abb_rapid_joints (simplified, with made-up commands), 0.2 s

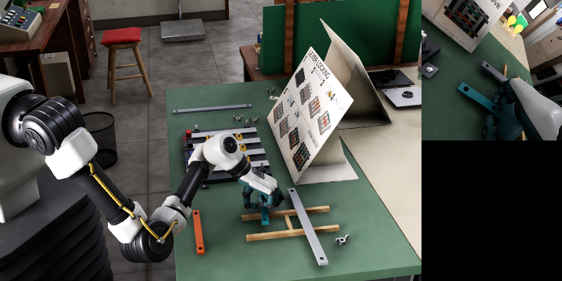R joints 8 27 103 -9 -95 58, 416 -467 6, -11 -7 -99, 48 -88 1, 16, tips 17 25 106, 17 68 108, 6 44 74, -10 40 66, -21 39 60. Torso joints 327. Base. Camera -562 -944 877, 72 47 -51, 52 -85 -5
MoveAbsJ [8.1,27.4,102.5,-8.6,-94.7,57.7], v10, fine, tool0;
g_MoveTo 15.7;
Set_thumb [17.0,25.4,106.2];
Set_index [17.2,68.5,107.5];
Set_middle [6.1,43.6,74.3];
Set_ring [-9.8,40.0,66.0];
Set_little [-21.3,39.4,59.6];
Set_torso [327.3];
Set_base [0.0,0.0,0.0];

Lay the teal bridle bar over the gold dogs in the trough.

MoveAbsJ [8.1,27.3,102.3,-8.6,-94.5,57.7], v10, fine, tool0;
Set_thumb [17.1,24.9,106.4];
Set_index [17.3,68.1,108.0];
Set_middle [6.1,43.9,74.7];
Set_ring [-10.6,40.0,66.0];
Set_little [-20.9,39.7,59.3];
Set_base [0.1,0.0,0.0];
